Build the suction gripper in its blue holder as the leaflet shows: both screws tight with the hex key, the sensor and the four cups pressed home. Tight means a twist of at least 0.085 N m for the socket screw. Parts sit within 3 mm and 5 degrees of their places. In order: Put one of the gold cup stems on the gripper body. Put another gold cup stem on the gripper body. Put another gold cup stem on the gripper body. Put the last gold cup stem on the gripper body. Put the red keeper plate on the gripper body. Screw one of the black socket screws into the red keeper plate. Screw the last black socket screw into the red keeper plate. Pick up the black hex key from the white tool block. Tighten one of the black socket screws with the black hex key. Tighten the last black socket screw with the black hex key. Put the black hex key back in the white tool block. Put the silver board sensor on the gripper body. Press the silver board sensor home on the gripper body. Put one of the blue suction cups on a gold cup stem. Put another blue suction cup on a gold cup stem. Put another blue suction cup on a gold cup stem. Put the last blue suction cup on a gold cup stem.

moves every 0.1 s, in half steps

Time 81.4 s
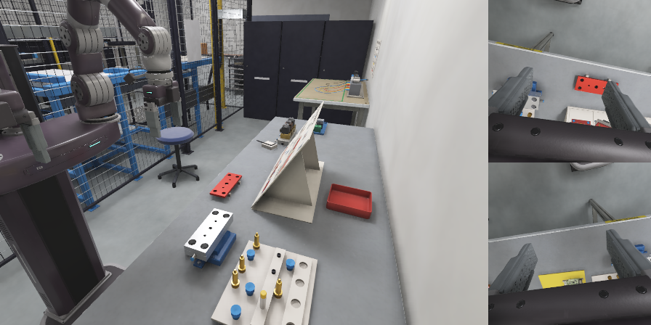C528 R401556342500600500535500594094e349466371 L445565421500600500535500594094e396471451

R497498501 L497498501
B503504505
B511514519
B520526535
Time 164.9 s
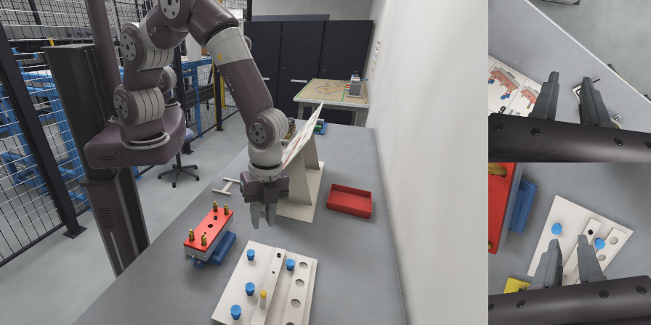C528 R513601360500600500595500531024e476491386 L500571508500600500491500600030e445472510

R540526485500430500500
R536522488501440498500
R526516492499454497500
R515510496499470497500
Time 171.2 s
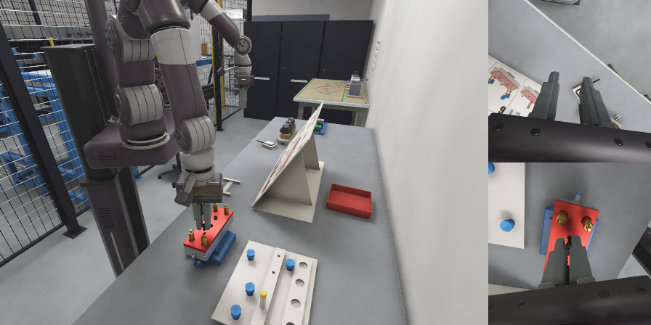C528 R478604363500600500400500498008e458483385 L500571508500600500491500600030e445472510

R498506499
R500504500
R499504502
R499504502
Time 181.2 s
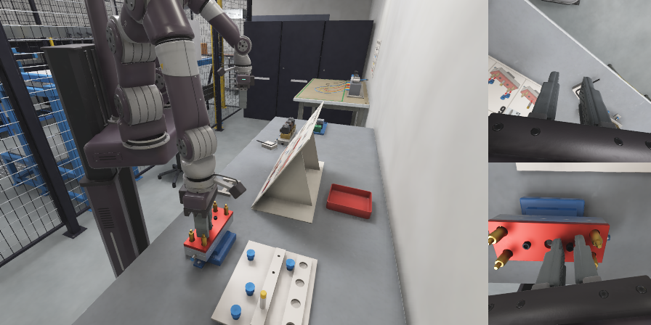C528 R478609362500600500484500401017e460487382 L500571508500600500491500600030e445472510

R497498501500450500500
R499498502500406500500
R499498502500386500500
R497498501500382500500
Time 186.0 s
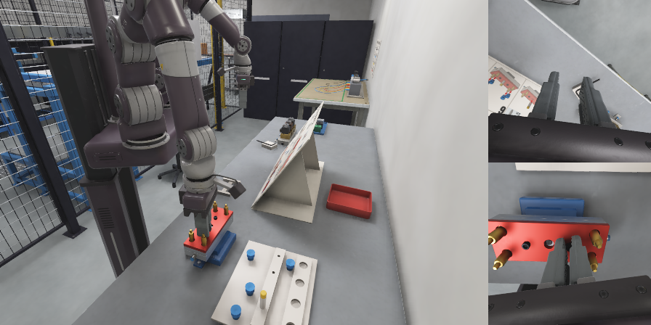C528 R478609362500600499484499401009e460487382 L500571508500600500491500600030e445472510

R499498502500500500508
hold
hold
hold
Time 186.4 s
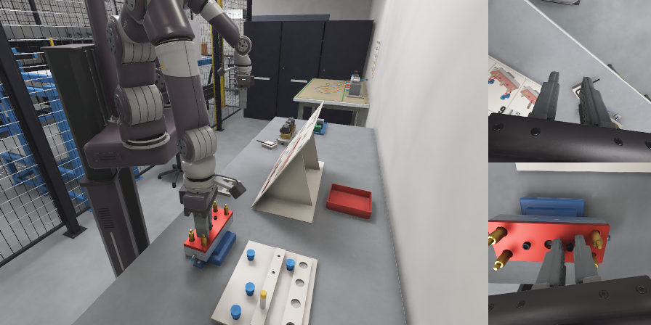C528 R478609362500600500484499401017e461487382 L500571508500600500491500600030e445472510

R497498501500472500500
R497498501500426500500
R497500501500394500500
R499500502500382500500
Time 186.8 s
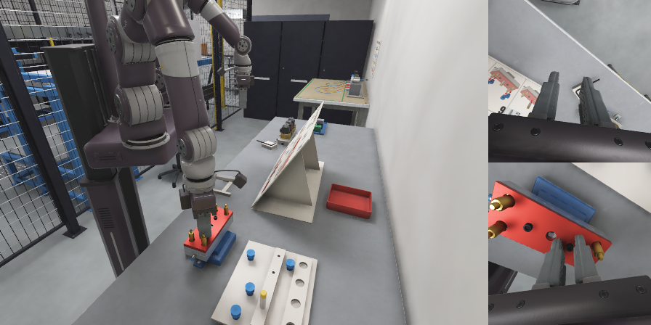C528 R478609362500600499540500409017e461487382 L500571508500600500491500600030e445472510

R499498502500382500500
R497498501500382500500
R497498501500382500500
R499498502502380501500
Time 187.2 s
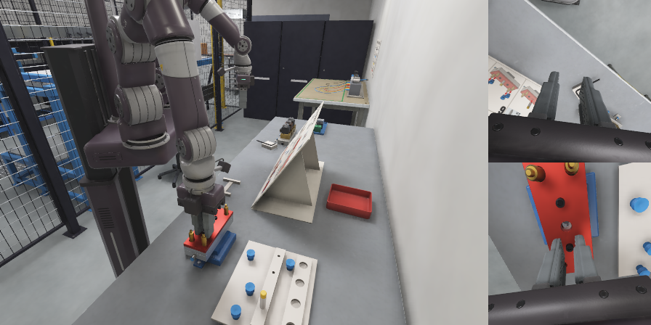C528 R478609362500600499593500463017e460487382 L500571508500600500491500600030e445472510

R499498502502380501500
R499498502500382500500
R497498501498382499500
R497498501500382500500
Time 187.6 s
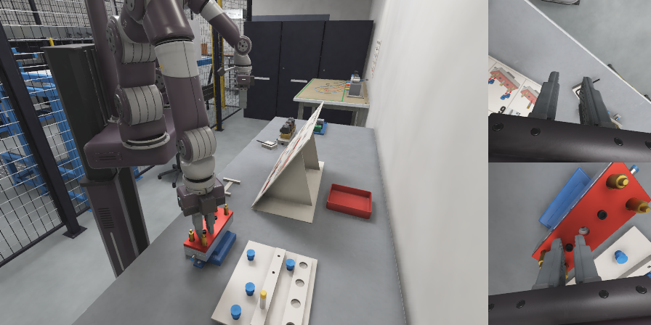C528 R478609362500600500581500559017e460487382 L500571508500600500491500600030e445472510

R497498501500382500500
R497498501500382500500
R497498501499382502500
R499498502499382502500
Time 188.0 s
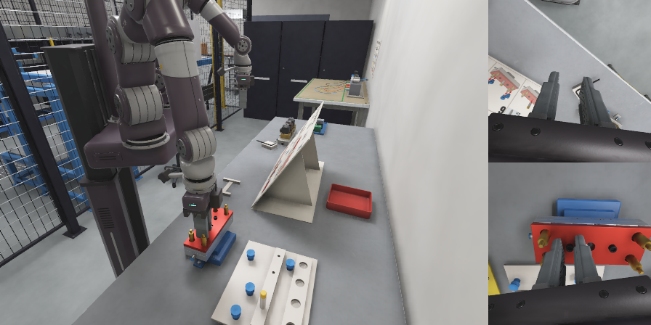C528 R477609362500600500517500599017e460487382 L500571508500600500491500600030e445472510

R499498502500382500500
R497498501500380500500
R498498499500380500500
R500498500500382500500
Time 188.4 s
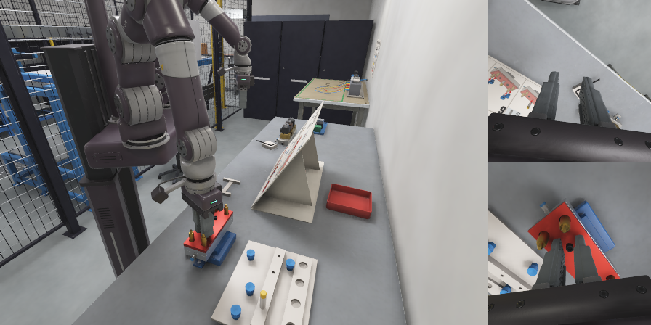C528 R478609362500600500426500567017e461487382 L500571508500600500491500600030e445472510

R499498502500410500490
R498498504498456499500
hold
hold
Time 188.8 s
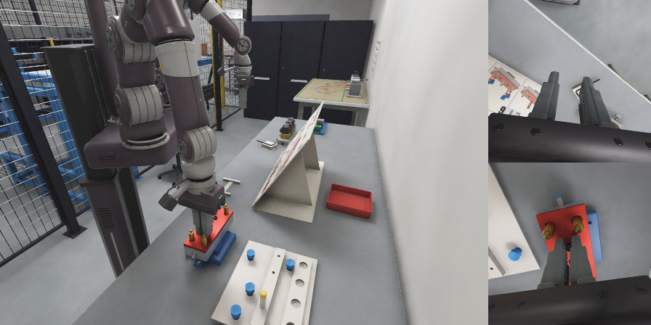C528 R478609362500600499409500541009e461487382 L500571508500600500491500600030e445472510

R499498502501526498500
R499498502501574498500
R497498501500608500500
R497498501500618500500
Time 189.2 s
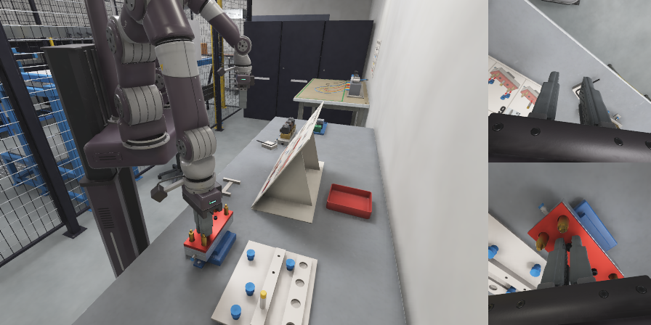C528 R478609362500600499447501585009e461487382 L500571508500600500491500600030e445472510

R499498502500618500500
R499498502501618498500
R499498502501618498500
R499498502500620500500
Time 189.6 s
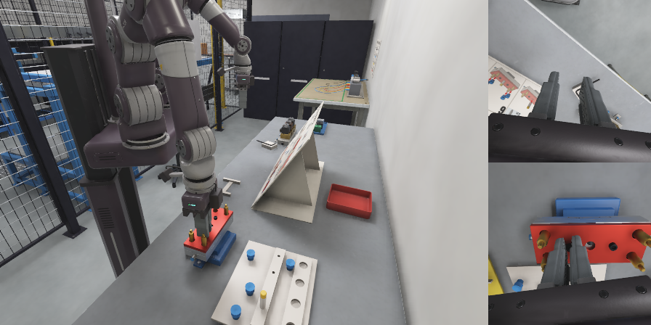C528 R478609362500600500532500595009e460487382 L500571508500600500491500600030e445472510

R497498501500618500500
R497498501501618498500
R497498501501618498500
R497498501500618500500
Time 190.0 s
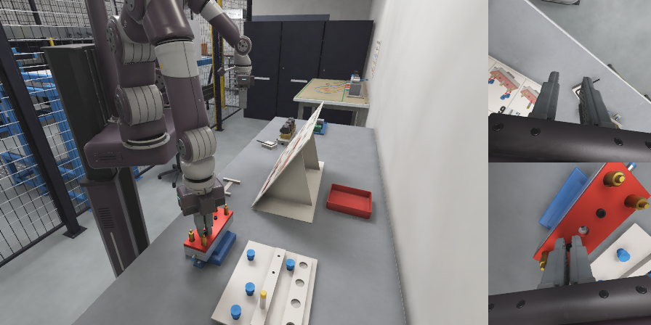C528 R478609362500600500594500535009e460487382 L500571508500600500491500600030e445472510

R497498501500618500500
R499498502500620500500
R499498502500620500500
R499498502498618499500
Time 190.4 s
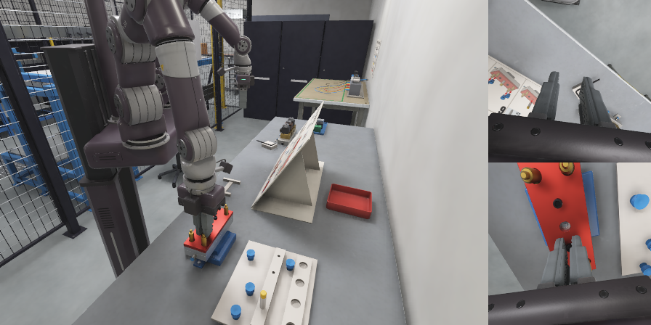C528 R478609362499600500591501459009e461487382 L500571508500600500491500600030e445472510

R497498501498618499500
R497498501501618498500
R497498501501618498500
R497498501498618499500
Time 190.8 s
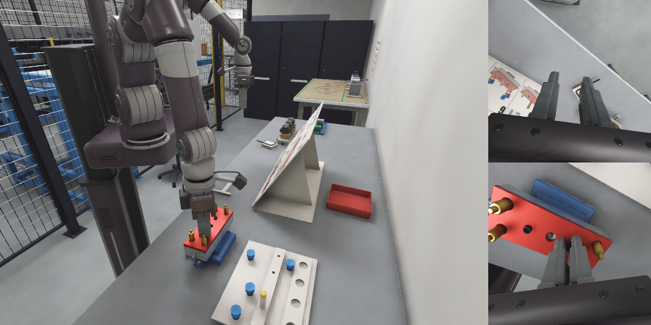C528 R478609362500600500515500401009e460487382 L500571508500600500491500600030e445472510

R497498501498592499500
R499498502500546500500
hold
hold
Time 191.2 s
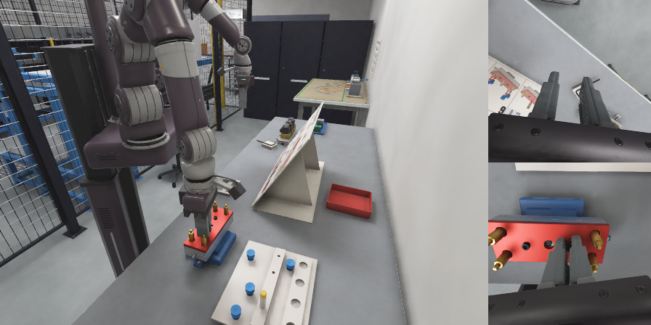C528 R478609362500600500483500401009e460487382 L500571508500600500491500600030e445472510

hold
R497498501500498500508
hold
hold
hold
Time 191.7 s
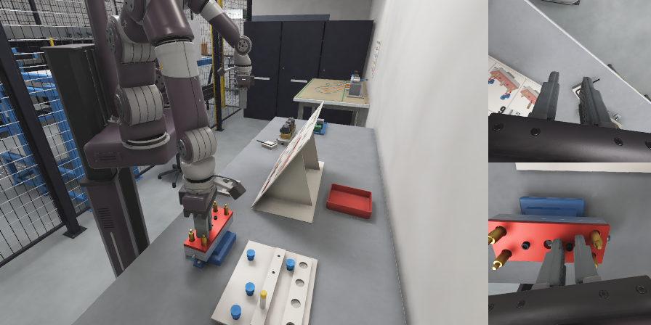C528 R478609362500600500484500401017e460487382 L500571508500600500491500600030e445472510

R499498502500474500500
R499498502500426500500
R499498502500394500500
R497498501500384500500
